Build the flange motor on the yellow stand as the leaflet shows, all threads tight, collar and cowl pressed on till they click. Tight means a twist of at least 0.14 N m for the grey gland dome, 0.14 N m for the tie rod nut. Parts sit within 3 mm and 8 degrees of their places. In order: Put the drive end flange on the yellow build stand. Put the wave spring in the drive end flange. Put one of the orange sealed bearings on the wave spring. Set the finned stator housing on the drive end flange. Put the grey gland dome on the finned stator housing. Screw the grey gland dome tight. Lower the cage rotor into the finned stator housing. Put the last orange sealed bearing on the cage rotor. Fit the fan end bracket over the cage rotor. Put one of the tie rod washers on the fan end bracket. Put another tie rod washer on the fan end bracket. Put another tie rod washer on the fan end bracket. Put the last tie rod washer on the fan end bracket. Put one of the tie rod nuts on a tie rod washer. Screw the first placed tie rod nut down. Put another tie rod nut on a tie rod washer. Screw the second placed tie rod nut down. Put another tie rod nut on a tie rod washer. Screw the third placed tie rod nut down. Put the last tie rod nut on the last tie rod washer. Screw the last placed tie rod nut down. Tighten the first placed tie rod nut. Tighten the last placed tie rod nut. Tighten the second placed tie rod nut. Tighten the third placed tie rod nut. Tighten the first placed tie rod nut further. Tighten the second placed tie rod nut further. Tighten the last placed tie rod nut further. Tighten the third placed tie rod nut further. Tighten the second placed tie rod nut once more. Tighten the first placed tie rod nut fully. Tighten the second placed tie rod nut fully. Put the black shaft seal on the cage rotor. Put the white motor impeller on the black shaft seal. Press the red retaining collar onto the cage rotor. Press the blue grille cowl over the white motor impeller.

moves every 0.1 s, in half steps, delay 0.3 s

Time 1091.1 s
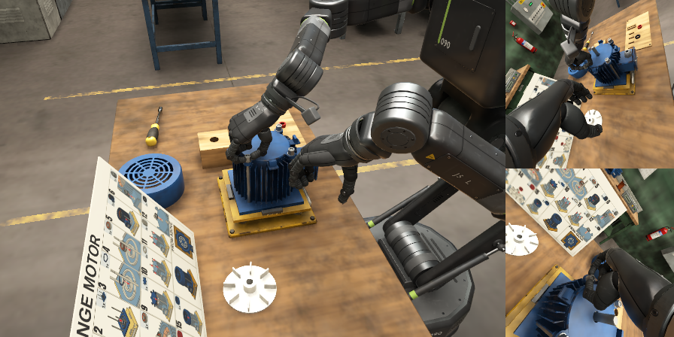C539 R495630413497600509407501463002t516535606i519559608m507545563r489543556l478542551e547576493 L531611375498600503572504431060t515490625i521416626m504416625r487415622l472413609e613602347

R501498506500508500500
hold
R502500508500504500500
hold
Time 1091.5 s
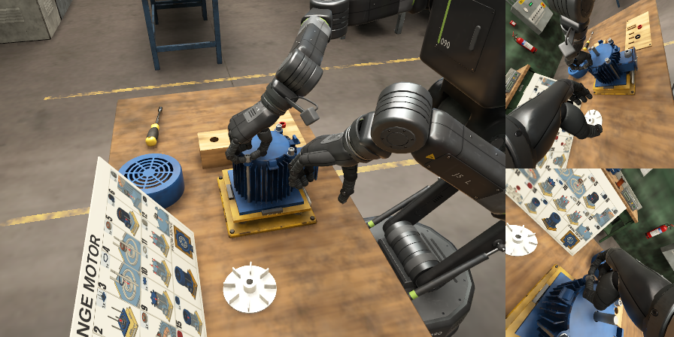C539 R495630413498600509406502465002t516535606i519559608m507545563r489543556l478542551e548576492 L531611375498600503572504431060t515490625i521416626m504416625r487415622l472413609e613602347

hold
R502500508500504500500t505518489
R502500508500506500500
R503500510500508500500
R502500508502508499500
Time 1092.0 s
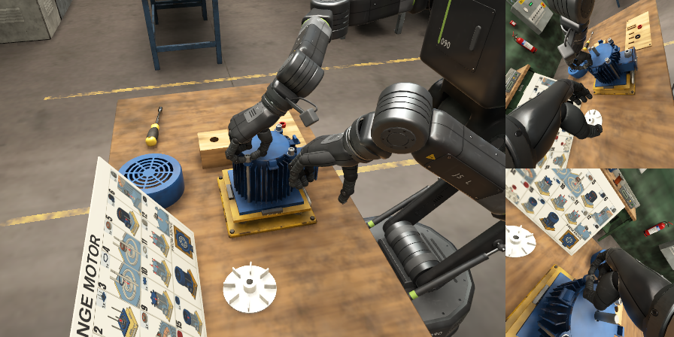C539 R495630413498600509405501468002t516535606i519559608m507545563r489543556l478542551e548576492 L531611375498600503572504431060t515490625i521416626m504416625r487415622l472413609e613602347

hold
hold
hold
R502500508499504498500
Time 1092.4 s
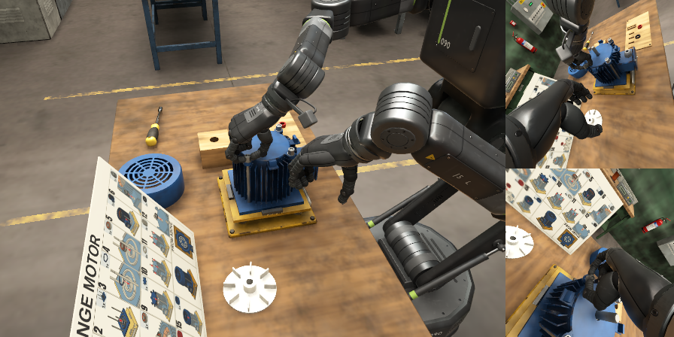C539 R495630413499600510404501471002t517535606i519559608m507545563r489544556l478542551e548576490 L531611375497600503572504431060t515490625i521416626m504416625r487415622l472413609e613602347

R502500508500506500500
R502500508500508500500t505519489
R503500510500508500500
hold
hold
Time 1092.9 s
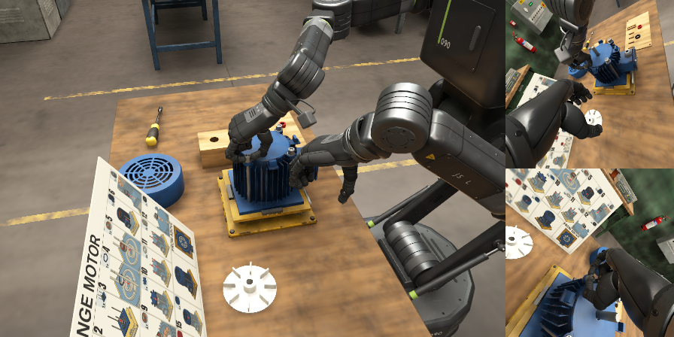C539 R495630413499600510403501474002t517535606i519559608m507545563r489544556l478542551e549576489 L531611375498600503572504431060t515490625i521416626m504416625r487415622l472413609e613602347

hold
R503500510500504500500
R503502510500508500500
R503502510500508500500
R503502510500508500500
hold
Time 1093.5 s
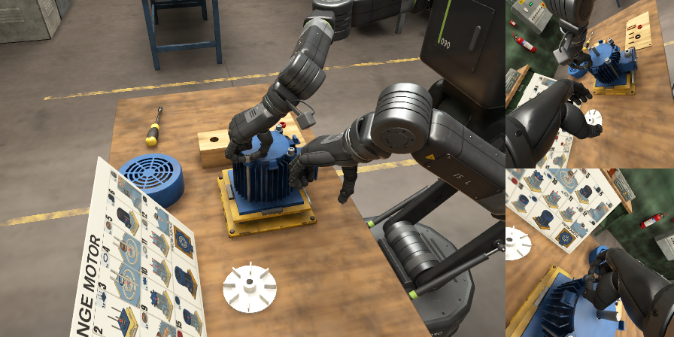C539 R495630413499600509403501476002t517535606i519559608m507545563r489544556l478542551e549576489 L531611375498600503572504431060t515490625i521416626m504416625r487415622l472413609e613601347

hold
R502502511501504497500
R502502511501506497500
R502500511500508500500
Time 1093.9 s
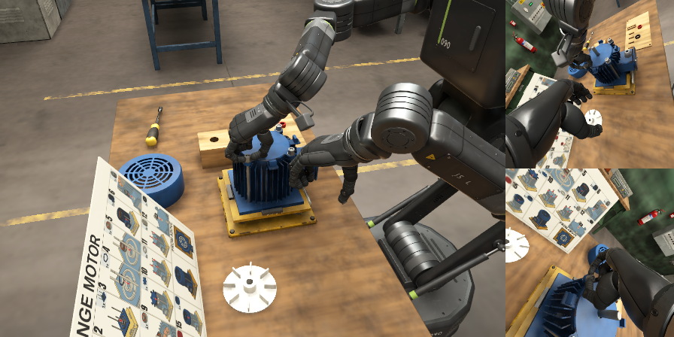C539 R495630413499600509402501480002t517535606i519559608m507545563r489544556l478542551e549576488 L531611375498600503572504431060t515490625i521416626m504416625r487415622l472413609e613601347

R502500511500508500500
R502500511500506500500t506519488
hold
hold
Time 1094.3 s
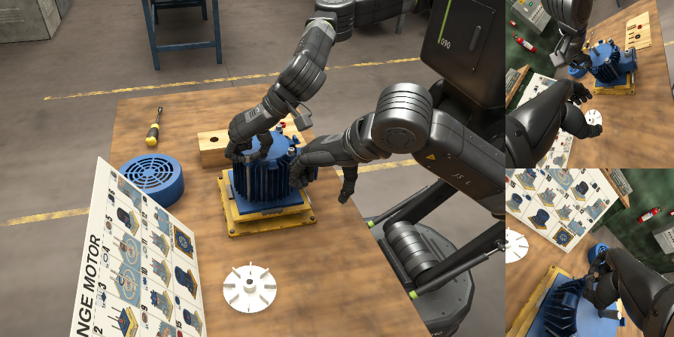C539 R495630413500600509402501482002t516535606i519559608m507545563r489544556l478542551e550576487 L531611375498600503572504431060t515490625i521416626m504416625r487415622l472413609e613602347

R503500512500506500500
R503500512500508500500
R503500512500508500500
R503500512500508500500
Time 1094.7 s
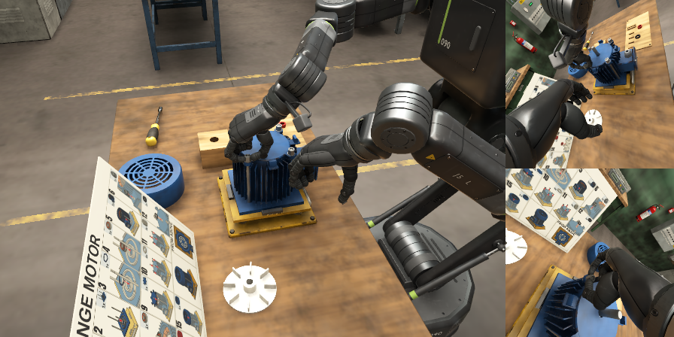C539 R495630413500600509401501485002t517535606i519559608m507545563r489544556l478542551e550576487 L531611375498600503572504431060t515490625i521416626m504416625r487415622l472413609e613601347

hold
hold
R503496505500500500500
hold
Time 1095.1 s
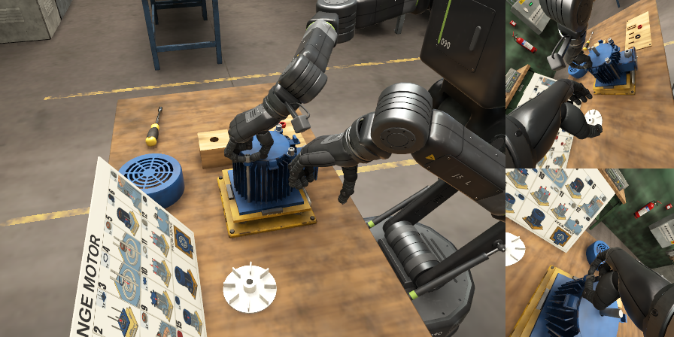C539 R495630413500600509401501488002t517535606i519559608m507545563r489544556l478542551e551576486 L531611375498600503572504431060t515490625i521416626m504416625r487415622l472413609e613601347

hold
Rt507519488
R504496502500500500500
hold
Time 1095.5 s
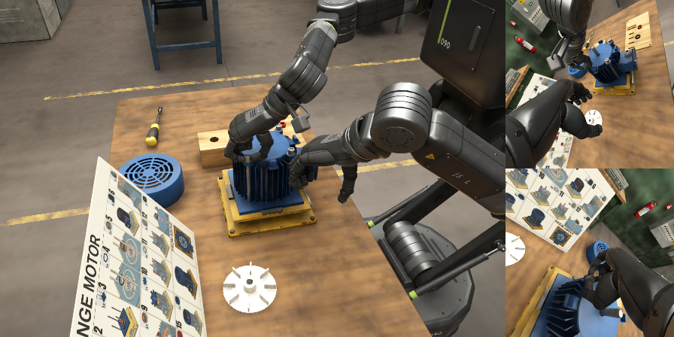C539 R495630413500600509401501487002t517535607i519559608m507545563r489544556l478542551e551576485 L531611375498600503572504431060t515490625i521416626m504416625r487415622l472413609e613602347

hold
R503498505t502516490
Rt496507497i503483489
hold
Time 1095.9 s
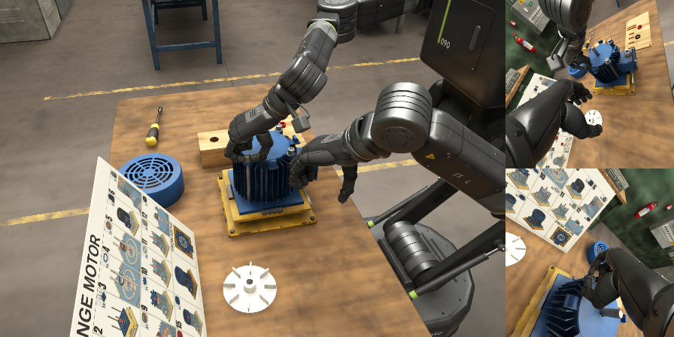C539 R494630413500600509401501487000t524546600i519556608m507545563r489544556l478542551e551576485 L531611375498600503572504431060t515490625i521416626m504416625r487415622l472413609e613602347

Rt497507496i503482489
R506498510500498500500t497503498i503486491m500500502r500499501l500500501
R507498517500496500500t496493503i501497496m500499506r500499504
R507500517500494500500t494485505i499507499m500498508r501496507l501498504
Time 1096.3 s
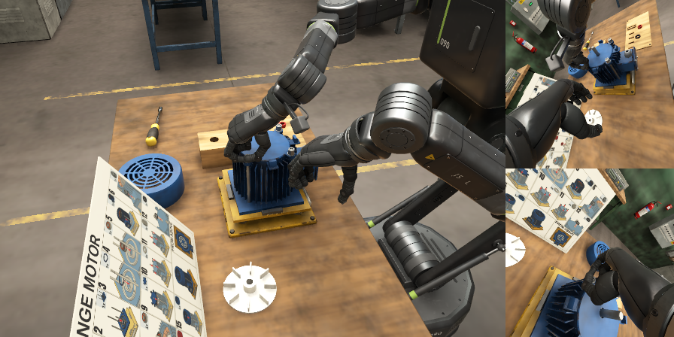C539 R494630412500600509401501487000t524546602i519556608m507545563r489544556l478542551e551576485 L531611375498600503572504431060t515490625i521416626m504416625r487415622l472413609e613601347

R506500518502494499500t494482505i499509499m500500506r501498505l501497507
R504500514500494500500t493482505i498508500m500500506
R498496508498494501500t495490502i499505500r500500502
R500490500t499498500i500501500l500500502
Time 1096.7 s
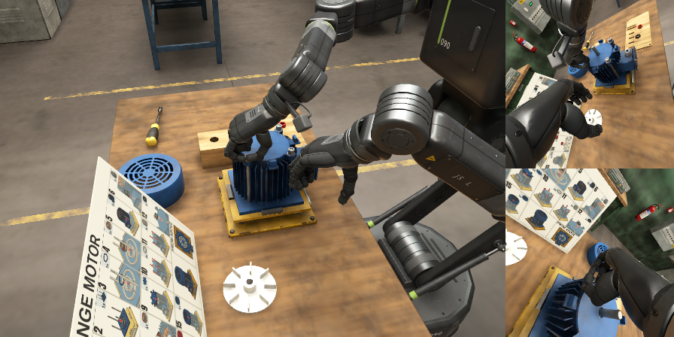C539 R495629413500600510401502484002t521536605i518562607m507543570r490540562l479540555e550576487 L532611375497600503572504431060t515490625i521416626m504416625r487415622l472413609e613601347

R502486499500498500500t500501500i500499500r500500502
R504486500r500500502
Rr500500502
hold
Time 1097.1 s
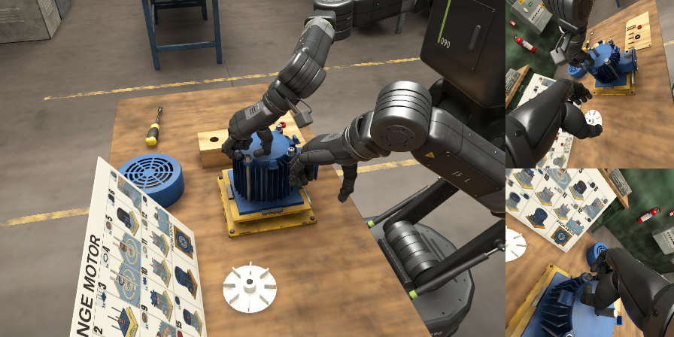C539 R495629415499600509402501481013t517527606i517567607m507543574r490540563l479539559e549576489 L531611375498600503572504431060t515490625i521416626m504416625r487415622l472413609e613602347

hold
R501498502
hold
R503490501
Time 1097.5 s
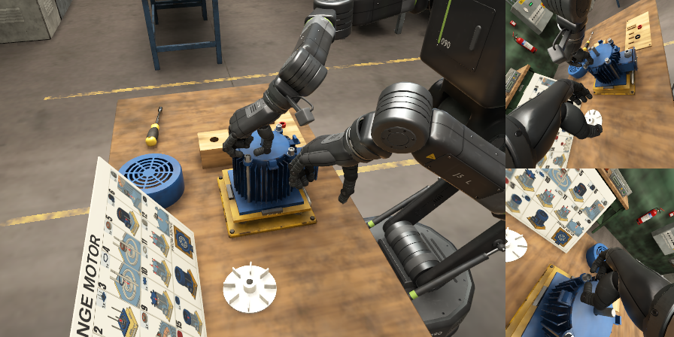C539 R495628414499600509402501481011t517529606i517565607m507543574r490540566l479539560e549575489 L531611375497600503572504431060t515490625i521416626m504416625r487415622l472413609e613602347

R502470503
R501450506500498500500
R499444510500490500500
R497452518500480500500
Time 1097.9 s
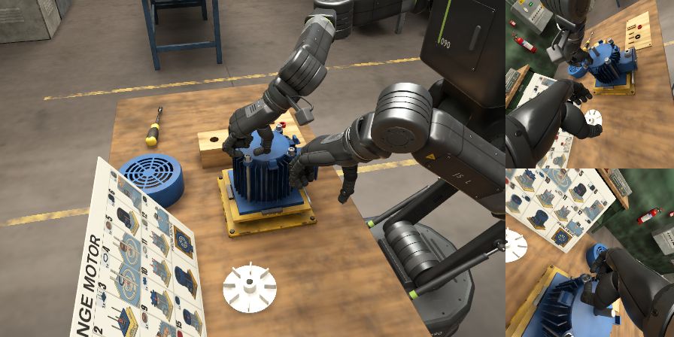C539 R495626414499600509402501481011t517529606i517565607m507543574r490540566l479539560e549574489 L531611375498600503572504431060t515490625i521416626m504416625r487415622l472413609e613602347

R495476531499466498500
R493494541499452498500e472500576
R490500547499444498500
R488496548500440500500
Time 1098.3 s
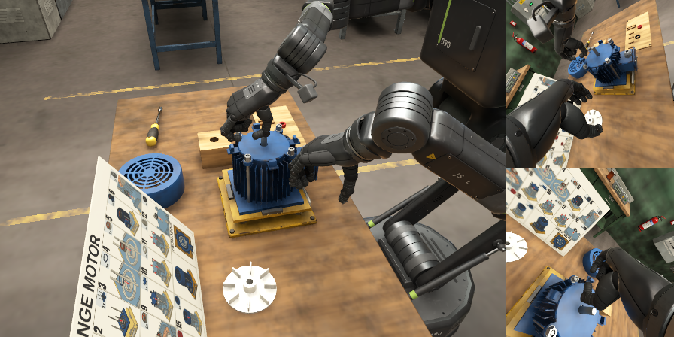C539 R494617416498600510404501471011t517529606i517565607m507543574r490540566l479539560e547571492 L531611375497600503572504431060t515490625i521416626m504416625r487415622l472413609e613602347

R489498550499438498500
R490498552501438497500
R489500553502436499500
R488500548500440500500
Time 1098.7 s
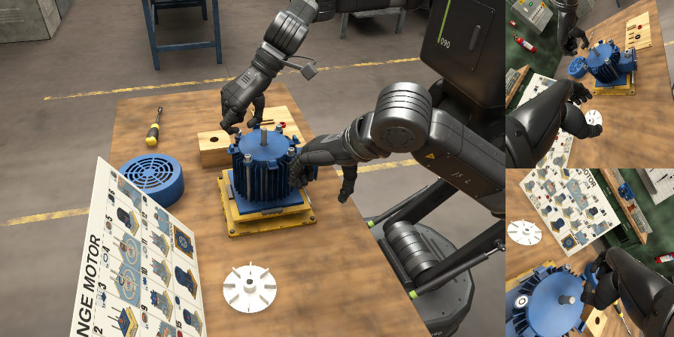C539 R492617425495600509423502436011t517529606i517565607m507543574r490540566l479539560e542572509 L531611375498600503572504431060t515490625i521416626m504416625r487415622l472413609e613602347

R486502545500446500500
R490510538500458500500
R496530521500474500500e502514511
R502544511500488500500e502520503
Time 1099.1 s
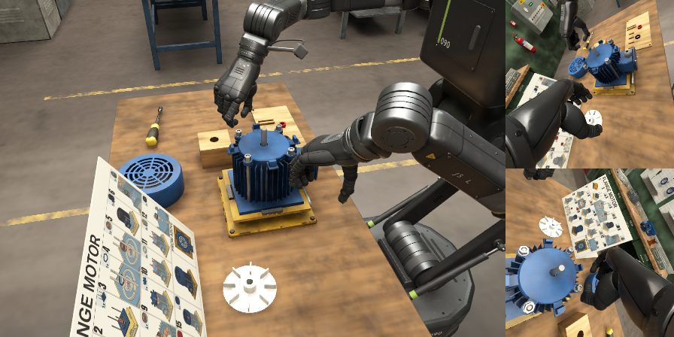C539 R489618436493600507461503408011t517529606i517565607m507543574r490540566l479539560e541576524 L531611375497600503572504431060t515490625i521416626m504416625r487415622l472413609e613602347

R502546503
R502534503
R502518503
R501504502500500500500
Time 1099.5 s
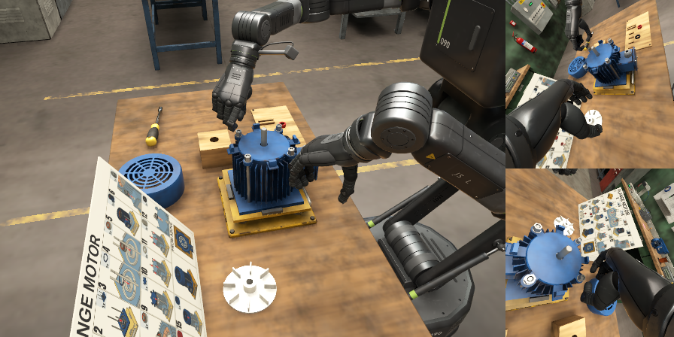C539 R489624438492599506473503404011t517529606i517565607m507543574r490540566l479539560e541578526 L531611375498600503572504431060t515490625i521416626m504416625r487415622l472413609e613602347

hold
hold
hold
hold
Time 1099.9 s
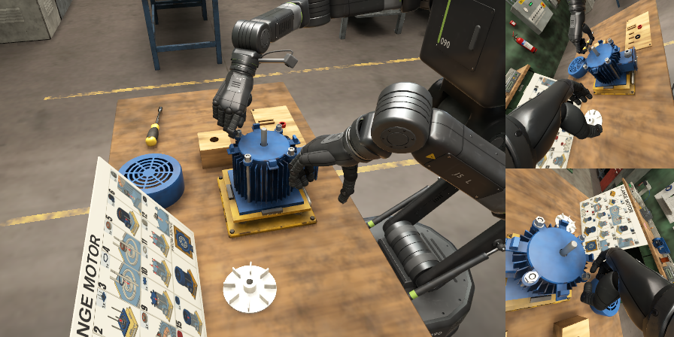C539 R489628438492600506472503404011t517529606i517565607m507543574r490540566l479539560e542581526 L531611375498600503572504431060t515490625i521416626m504416625r487415622l472413609e613601347

R502496503
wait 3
R504506500498500501500
R507514500496502500500
R505512501496504500500
R502504503498506501500
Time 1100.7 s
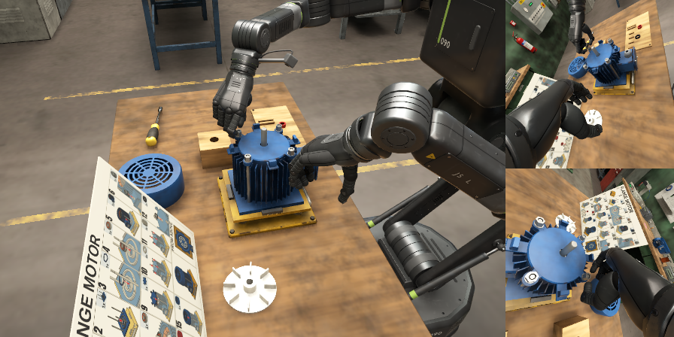C539 R489628438492600506472503404011t517529606i517565607m507543574r490540566l479539560e542581526 L531611375497600503572504431060t515490625i521416626m504416625r487415622l472413609e613601347

hold
hold
hold
hold
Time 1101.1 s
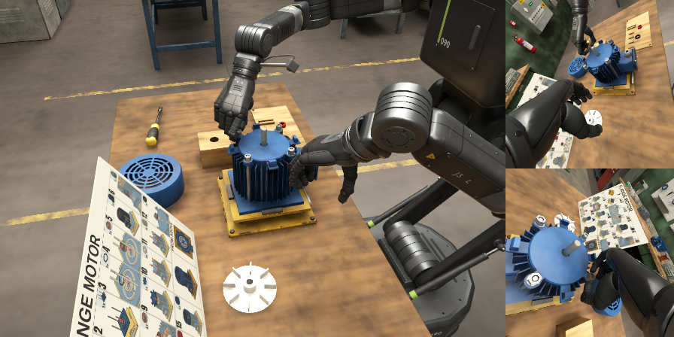C539 R489630438492600504470501405011t517529606i517565607m507543574r490540566l479539560e542583527 L531611375498600503572504431060t515490625i521416626m504416625r487415622l472413609e613601347

hold
hold
hold
hold
hold
hold
hold
hold
R503496501
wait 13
Rt500504500i500495500
hold
R501496502500502500500
Rt500502500i500497500
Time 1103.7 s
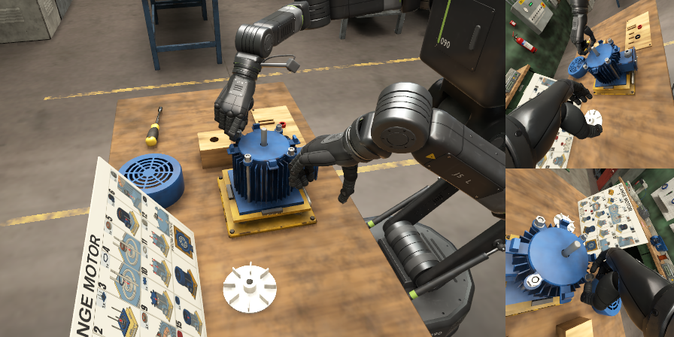C539 R489630438492600504470501405011t517529606i517565607m507543574r490540566l479539560e542583527 L531611375497600503572504431060t515490625i521416626m504416625r487415622l472413609e613601347

R502498503500502500500t500502500
R500498504t500502500
Rt500499499i500498499
Rt501501499i501496498m500500497r500500498l500500498
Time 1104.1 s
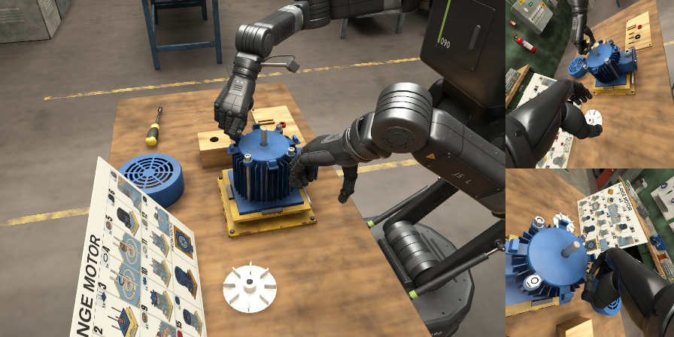C539 R489630437492600504469502405005t517532606i518561608m507543574r490540566l479539560e542583527 L531611375498600503572504431060t515490625i521416626m504416625r487415622l472413609e613601347

R502498503r500500497l501500497
Rt501503499i501495498m500500497
Rt500503499i501494498m500500497r500500497l501501497
R502498503500504500500t500506497i501492496m500500497r500500497
R502498503500508500500i501491496m500500497l500500498
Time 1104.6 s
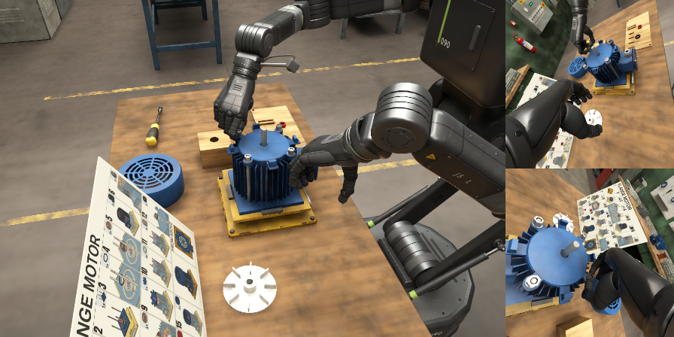C539 R489630438492600505468502405002t518534605i518560608m507543572r490540564l479539558e542583527 L531611375498600503572504431060t515490625i521416626m504416625r487415622l472413609e613601347

R503498505500510500500t501507497i502491496m500500497r500500497l500500498
R502498503500510500500m500500497l500500498
Rm500500497r500501497l500501498
Rm500500497l500501498
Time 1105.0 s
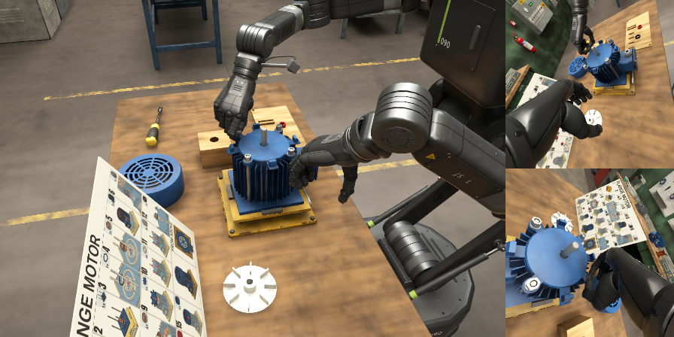C539 R489630437492600505465502406001t517535605i518559608m507543568r490540560l479539555e542582527 L531611375497600503572504431060t515490625i521416626m504416625r487415622l472413609e613601347

hold
Ri501491495m500501498r499501499l500501499
Rt501508496i501489494l500501499
R505498504500504500500t501510495i501488493m500501499r499501499
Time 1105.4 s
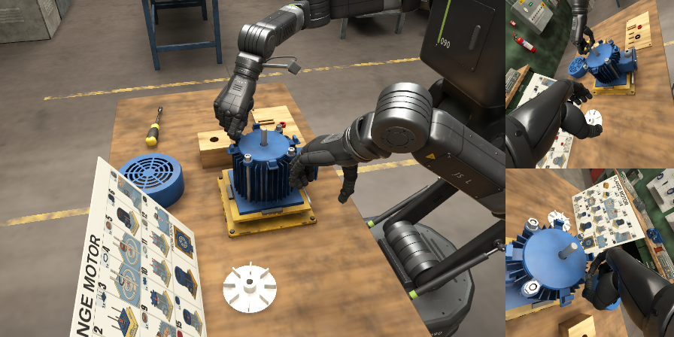C539 R489630438492600505462502408001t518535606i519559608m507544564r491541557l479541552e542582527 L531611375497600503572504431060t515490625i521416626m504416625r487415622l472413609e613601347

R505500504500508500500i502487493r500502499
R503500505500510500500
R505500504500510500500
hold
R505500501500502500500
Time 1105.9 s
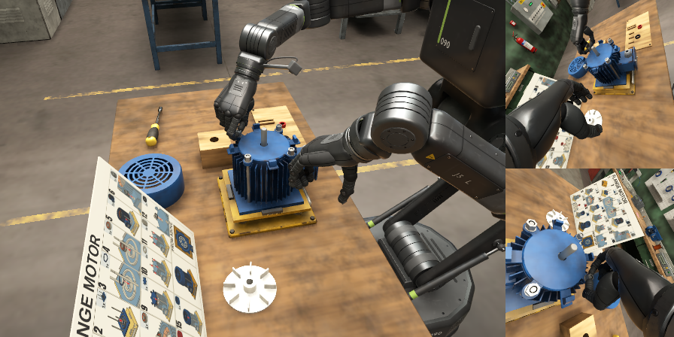C539 R489630438492600505459502409001t517535606i521559608m507545562r490543556l478542551e542582527 L531611375498600503572504431060t515490625i521416626m504416625r487415622l472413609e613601347

hold
Rt503510495i497487492
R505500501500500500500t503512494i497486491
R504500502500504500500t504513493i499485490
R503500505500508500500
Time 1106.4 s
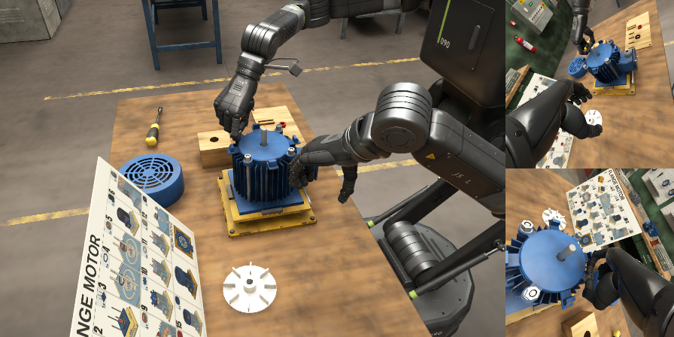C539 R489630438492600505455501411001t517535606i524558608m507545562r490543556l478542551e542582527 L531611375497600503572504431060t515490625i521416626m504416625r487415622l472413609e613601347

R503500505500510500500
R504500502500510500500
hold
hold
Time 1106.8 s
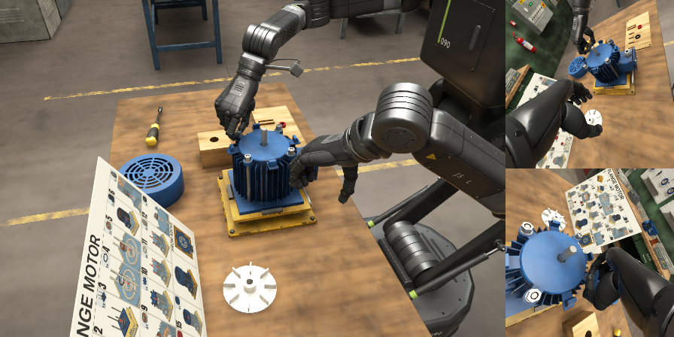C539 R489630437492600505452501412002t517535606i519559609m507545562r490543556l478542551e542582527 L531611375498600503572504431060t515490625i521416626m504416625r487415622l472413609e613601347

hold
R504500502502506499500t505515492
R505500504502510499500
R505498504500514500500e498494497
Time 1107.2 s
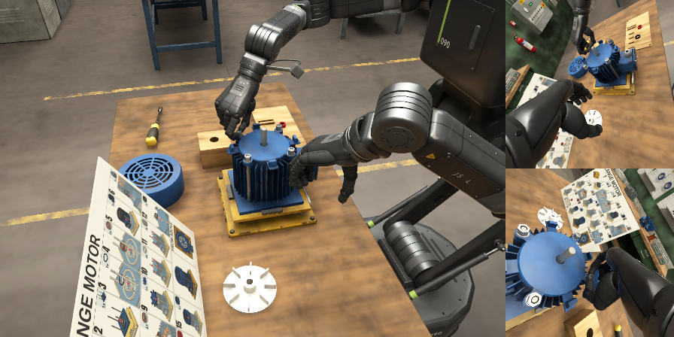C539 R489630437493600505450501414002t517535606i519559609m507545562r490543556l478542551e542582527 L531611375497600503572504431060t515490625i521416626m504416625r487415622l472413609e613601347

R505498504500514500500
hold
hold
hold
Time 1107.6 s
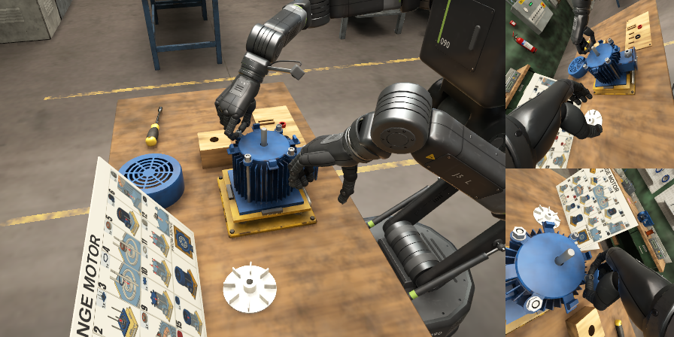C539 R489630438493600506443501418002t516535606i519559609m507545562r490543556l478542551e542581527 L531611375498600503572504431060t515490625i521416626m504416625r487415622l472413609e613602347

R504498502500504500500
R504498502500506500500
R505500504500506500500
R505500504500506500500
hold
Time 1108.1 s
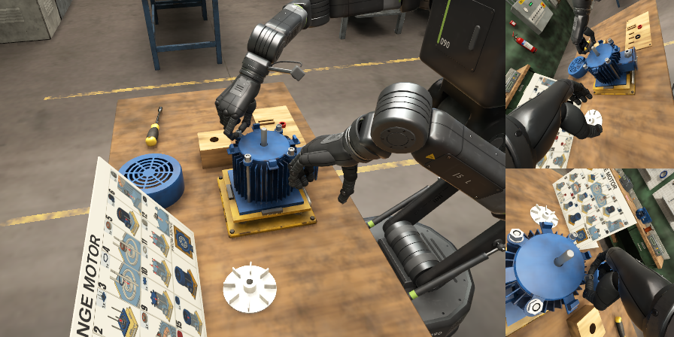C539 R489630438494600506441501419002t516535606i519559609m507545562r490543556l478542551e542581527 L531611375498600503572504431060t515490625i521416626m504416625r487415622l472413609e613601347

hold
R505500504500504500500
R505500504500506500500
R505500504502508499500
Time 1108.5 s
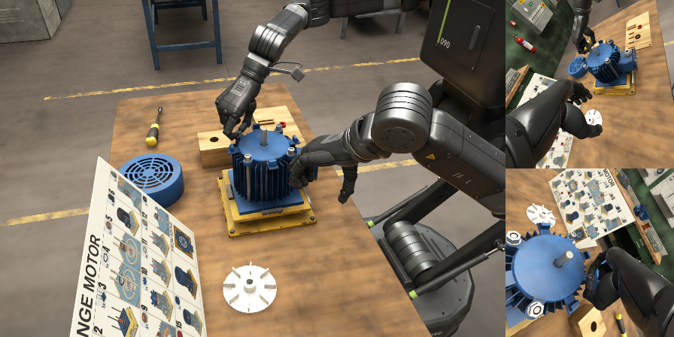C539 R489630438494600506439501421002t516535606i519559609m507545562r490543556l478542551e542581527 L531611375498600503572504431060t515490625i521416626m504416625r487415622l472413609e613601347

R505500504503508501500
hold
R505500504500502500500
hold
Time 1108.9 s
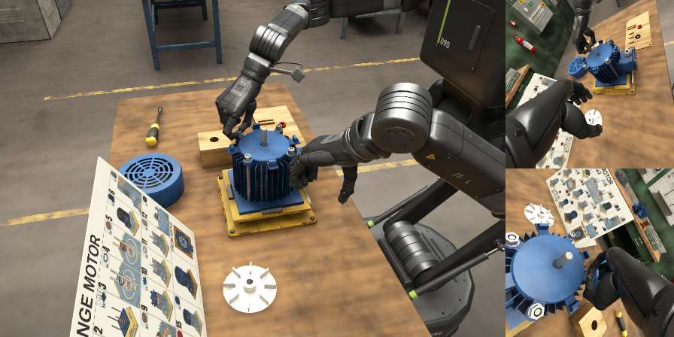C539 R489630438494600507436502423002t516535606i519559609m507545562r490543556l478542551e542581526 L531611375498600503572504431060t515490625i521416626m504416625r487415622l472413609e613601347

hold
R504500502500504500500t507515492
R504500502500506500500
R504500502500506500500
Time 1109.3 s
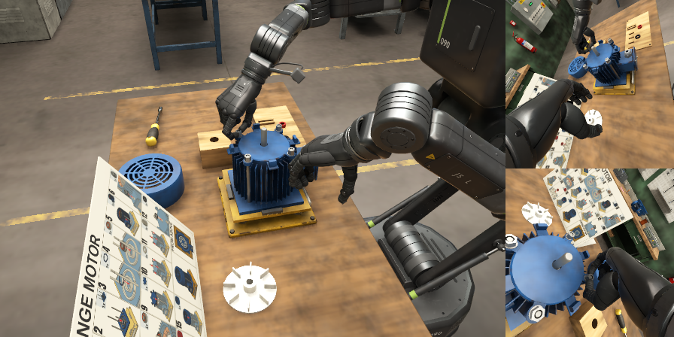C539 R489630438494600507435501424002t516535606i519559609m507545562r490543556l478542551e542581526 L531611375498600503572504431060t515490625i521416626m504416625r487415622l472413609e613601347

R505500501500506500500
hold
hold
R505500501500504500500
